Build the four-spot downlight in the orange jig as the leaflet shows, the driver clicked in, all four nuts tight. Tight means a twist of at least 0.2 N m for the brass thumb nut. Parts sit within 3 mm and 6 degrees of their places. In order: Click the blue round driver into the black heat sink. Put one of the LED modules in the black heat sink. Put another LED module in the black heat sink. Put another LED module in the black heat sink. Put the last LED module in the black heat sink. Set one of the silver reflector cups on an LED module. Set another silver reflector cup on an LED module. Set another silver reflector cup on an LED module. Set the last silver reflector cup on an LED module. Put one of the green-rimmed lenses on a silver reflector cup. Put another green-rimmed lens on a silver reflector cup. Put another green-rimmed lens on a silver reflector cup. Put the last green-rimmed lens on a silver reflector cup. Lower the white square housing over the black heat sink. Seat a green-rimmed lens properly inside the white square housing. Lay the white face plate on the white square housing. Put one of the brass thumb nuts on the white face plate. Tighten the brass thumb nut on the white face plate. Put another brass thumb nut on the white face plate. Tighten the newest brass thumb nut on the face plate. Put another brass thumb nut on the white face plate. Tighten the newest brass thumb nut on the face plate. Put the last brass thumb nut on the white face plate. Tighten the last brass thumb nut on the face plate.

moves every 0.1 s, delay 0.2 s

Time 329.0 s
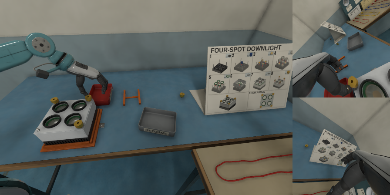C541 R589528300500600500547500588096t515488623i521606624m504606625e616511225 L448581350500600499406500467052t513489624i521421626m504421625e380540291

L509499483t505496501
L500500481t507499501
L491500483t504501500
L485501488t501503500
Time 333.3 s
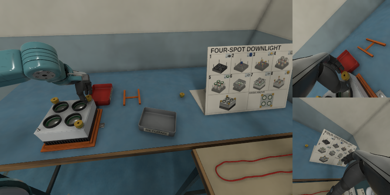C541 R589528300500600500547500588096t515488623i521606624m504606625e616511225 L441581343500600500512500401037t515479624i521427626m504427625e378537285

Lt500496500i500506500m500505500
Lt500496500i500506500m500505500
Lt500496500i500506500m500505500
Lt500496500i500501500m500505500
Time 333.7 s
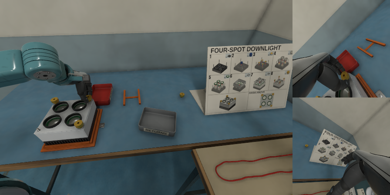C541 R589528300500600500547500588096t515488623i521606624m504606625e616511225 L441581343500600500512500401025t515474624i521434626m504434625e378537286

Lt500495500m500505500
L500501499500501500500t500501500m500505500
L500501500500507500500t500501500m500502500
L500501500500515500500t501490498i500509498m500502499
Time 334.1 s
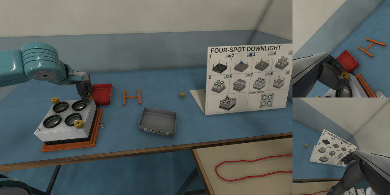C541 R589528300500600500547500588096t515488623i521606624m504606625e616511225 L441581343500600500512500401019t515471625i521435626m504439625e378537286

L500500500500519500500t501481494i499514495m500504497
L500499499500519500500i499513496m501505498
L501499500500519500500
L501499500500519500500t502483495i500514496m501505498
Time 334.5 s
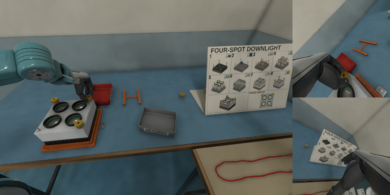C541 R589528300500600500547500588096t515488623i521606624m504606625e616511225 L441582343500600500490500400016t515470624i521436626m504441625e376535281

L501499500500519499500
L501499500500519499500t502482494e497499491
L501499500500519500500t502479493i499515495m500506497
L501499499500520500500t503477492i499517494m500507497
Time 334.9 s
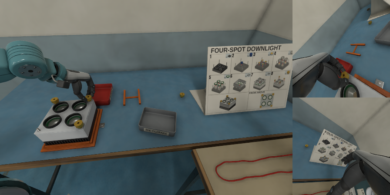C541 R589528300500600500547500588096t515488623i521606624m504606625e617511225 L441581343500600500460500408016t515470624i522437626m505441625e374533275

L500499499500520500500
L500499500500519500500
L501499499500519500500
L501499499500519500500
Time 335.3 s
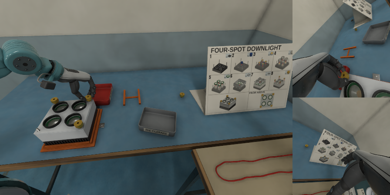C541 R588528300500600500547500588096t515488623i521606624m504606625e616511225 L441581343500600500439500421015t515469624i522437626m504441625e374533274

L501499499500519500500
L501499499500520500500
L501499499499520500500
L500500499499520500500
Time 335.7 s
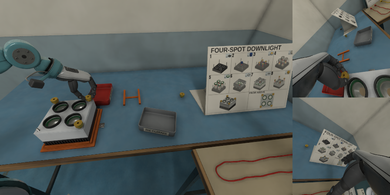C541 R588528300500600500547500588096t515488623i521606624m504606625e616511225 L441581343500600500417501444015t515470624i522437626m504441625e374534276

L500500499500519501500
L500499498500519501500
L500499498500520500500
L500500499500520500500
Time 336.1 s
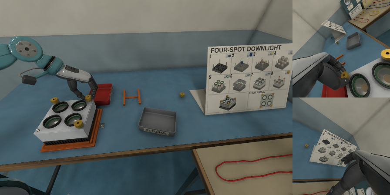C541 R588528300500600500547500588096t515488623i521606624m504606625e616511225 L441581343500600500406500465015t515469624i522437626m504441625e375536279

L500500499500520501500
L500499498499520501500
L500499498499520501500t502477492m500504498
L500500498500519501500
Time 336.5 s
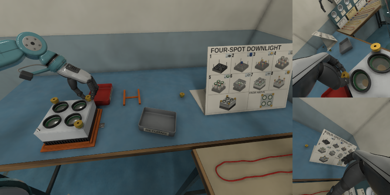C541 R588528300500600500547500588096t515488623i521606624m504606625e616511225 L441581344501600500400501493015t517470624i522437626m504442625e377538285

L500500499500519501500
L500500499499520500500
L500500499499520500500t498478492i497518493
L500500498500519501500
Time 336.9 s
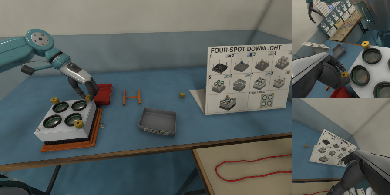C541 R589528300500600500547500588096t515488623i521606624m504606625e616511225 L441581344501600500402501520014t520469624i523437626m503443624e381540291

L500500498500515501500t496478492
L500500498500510501500
L499500498500507501500t494478492m501502499
L499500499499507501500
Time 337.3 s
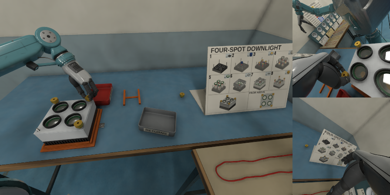C541 R588528300500600500547500588096t515488623i521606624m504606625e616511225 L441581344501600500410501543014t521469624i521436626m503443624e385543297

L499500499499507501500t493478492
L500500498500507501500
L500500498500507501500t492478492
L499500498500507501500
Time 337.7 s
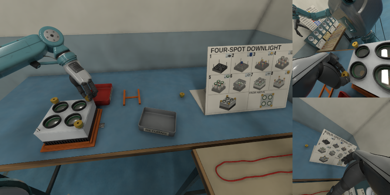C541 R588528300500600500547500588096t515488623i521606624m504606625e616511225 L441581344501600500414501552014t521469624i520436626m503443624e387544300

L499500498500507501500t490478492
L500500498499507501500
L500500498499507501500
L500500499500507501500e504498505
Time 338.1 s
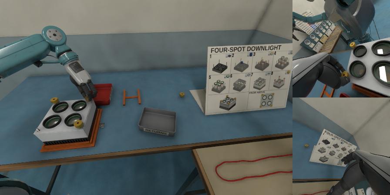C541 R588528300500600500547500588096t515488623i521606624m504606625e616511225 L441581344501600500419501559014t520469624i520436626m503443624e388544301

L500500498500507501500t489478491
L499500498500507501500
L499500498499508501500
L500500500500498500500
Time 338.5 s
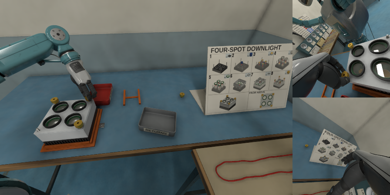C541 R588528300500600500547500588096t515488623i521606624m504606625e616511225 L441581343501600500425501566014t520469624i520436626m503443624e390544303

hold
Lt489478491i500519493
hold
hold
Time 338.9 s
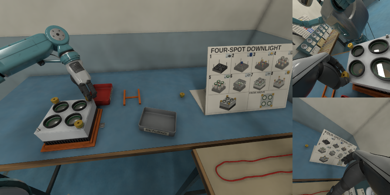C541 R588528300500600500547500588096t515488623i521606624m504606625e616511225 L441581344502600500424501565015t518469624i522436626m503442624e389544303

Lt494486495i499512496m501502499
Lt498497499i499503499m500501500
L501499499t500501500i499499500m500499500
Lt499501500i499499500m500498500
Lt499501500i500498500m500497500
L500500500t499501500i500497500m500497500
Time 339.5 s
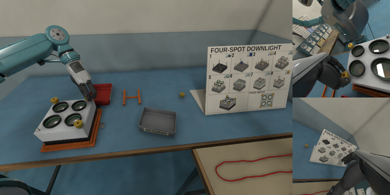C541 R588528300500600500547500588096t515488623i521606624m504606625e616511225 L442581343501600500424501565018t519471625i522435626m503442625e389544303

Lt498506500i500494500m500490500
Lt496512499i500490499m500484500
Li500493499m501488500
Lt498505500
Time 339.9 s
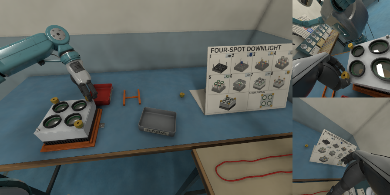C541 R588528300500600500547500588096t515488623i521606624m504606625e616511225 L442581344501600500424501565033t517478625i522428626m503431625e389544303

Lt499500500
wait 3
L500499500
hold
hold
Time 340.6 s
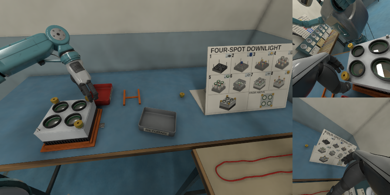C541 R588528300500600500547500588096t515488623i521606624m504606625e616511225 L442581343501600500424501565042t515482624i522425625m504425625e389544303

L500499500
L503496502
L512489509500496500500
L524486517500492500500t500502500i499498500m500498500
L537491523500487500500
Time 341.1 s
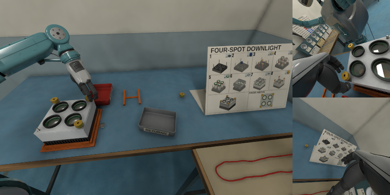C541 R588528300500600500547500588096t515488623i521606624m504606625e616511225 L442580344501600500424501565042t515482624i522425625m504425625e390544304

L546499527500483501500
L551504528500482501500
L552506527500481500500e529503520
L551507525501481500500e528500518
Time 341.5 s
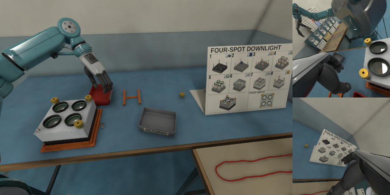C541 R588528300500600500547500588096t515488623i521606624m504606625e616511225 L456577353500600500414500551045t515484624i521423625m504423625e399545312

L550508523501481500500
L552510521501481500500
L553511520501481500500
L553511517501482500500
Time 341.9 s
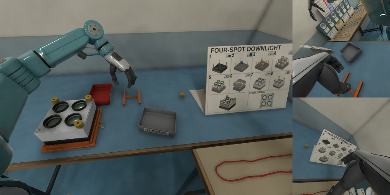C541 R588528300500600500547500588096t515488623i521606624m504606625e616511225 L477580363499600499404500526046t515484624i521423625m504423625e411546320

L554510515501482499500
L555511513501481499500
L556511511501481500500e536498507
L556512508501481500500e539497506
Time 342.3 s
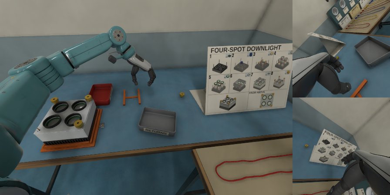C541 R588528300500600500547500588096t515488623i521606624m504606625e616511225 L500584371499600499400499500046t515484624i521423625m504423625e426548326

L556513506501481499500e541499504
L556514505501481499500
L555513503501482500500
L552512501501483500500
